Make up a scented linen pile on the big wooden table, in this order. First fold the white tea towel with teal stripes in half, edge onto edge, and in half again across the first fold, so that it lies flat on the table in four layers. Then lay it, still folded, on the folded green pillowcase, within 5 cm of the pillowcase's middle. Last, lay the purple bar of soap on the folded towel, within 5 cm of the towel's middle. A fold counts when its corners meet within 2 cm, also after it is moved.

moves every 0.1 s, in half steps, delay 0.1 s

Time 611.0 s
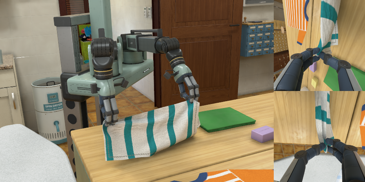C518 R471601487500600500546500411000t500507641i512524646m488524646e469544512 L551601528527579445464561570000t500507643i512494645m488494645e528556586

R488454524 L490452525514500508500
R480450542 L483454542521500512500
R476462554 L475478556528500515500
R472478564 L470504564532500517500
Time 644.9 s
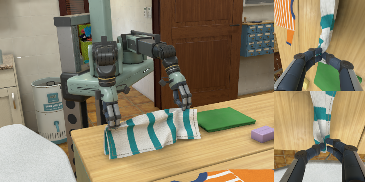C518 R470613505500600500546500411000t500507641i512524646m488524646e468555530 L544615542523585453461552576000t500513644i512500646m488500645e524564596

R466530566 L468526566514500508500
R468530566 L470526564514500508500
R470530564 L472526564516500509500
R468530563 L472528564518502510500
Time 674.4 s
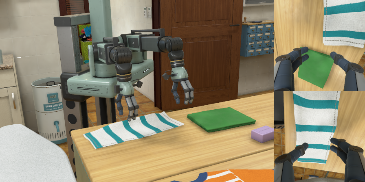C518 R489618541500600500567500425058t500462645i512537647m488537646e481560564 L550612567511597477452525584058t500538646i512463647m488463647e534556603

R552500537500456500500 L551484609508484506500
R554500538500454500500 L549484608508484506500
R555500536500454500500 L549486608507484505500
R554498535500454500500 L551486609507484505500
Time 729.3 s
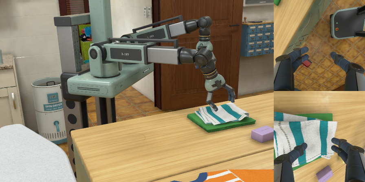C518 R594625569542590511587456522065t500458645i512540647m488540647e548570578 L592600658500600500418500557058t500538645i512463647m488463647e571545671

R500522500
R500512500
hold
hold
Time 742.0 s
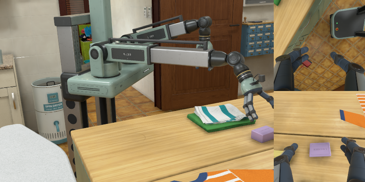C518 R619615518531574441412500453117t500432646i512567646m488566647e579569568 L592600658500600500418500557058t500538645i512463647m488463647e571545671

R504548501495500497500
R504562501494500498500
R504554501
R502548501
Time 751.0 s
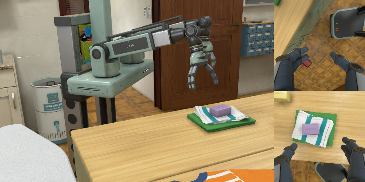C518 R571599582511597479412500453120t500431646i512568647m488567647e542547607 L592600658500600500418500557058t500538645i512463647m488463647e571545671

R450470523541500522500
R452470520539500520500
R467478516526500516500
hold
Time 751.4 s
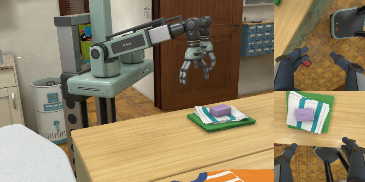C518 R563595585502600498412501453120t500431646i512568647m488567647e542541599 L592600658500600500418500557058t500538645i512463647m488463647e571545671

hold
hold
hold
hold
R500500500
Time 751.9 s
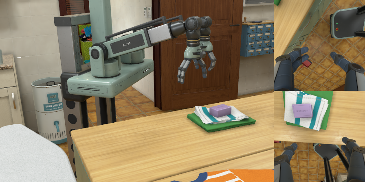C518 R563595586500600499412500453120t500431646i512568647m488567647e542541598 L592600658500600500418500557058t500538645i512463647m488463647e571545671

R500502500
hold
hold
hold
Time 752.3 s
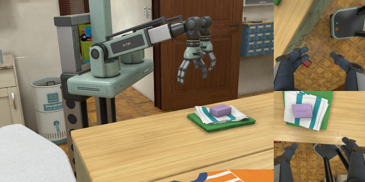C518 R563595586500600499412500453120t500431646i512568647m488567647e542541598 L592600658500600500418500557058t500538645i512463647m488463647e571545671

hold
hold
hold
hold
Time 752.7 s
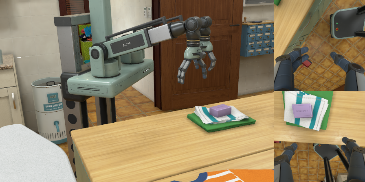C518 R563595586500600499412500453120t500431646i512568647m488567647e542541598 L592600658500600500418500557058t500538645i512463647m488463647e571545671

hold
hold
hold
hold
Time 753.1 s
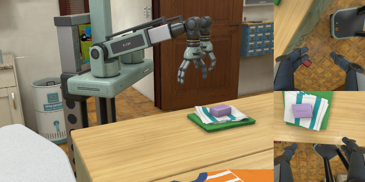C518 R563595586500600499412500453120t500431646i512568647m488567647e542541598 L592600658500600500418500557058t500538645i512463647m488463647e571545671

done
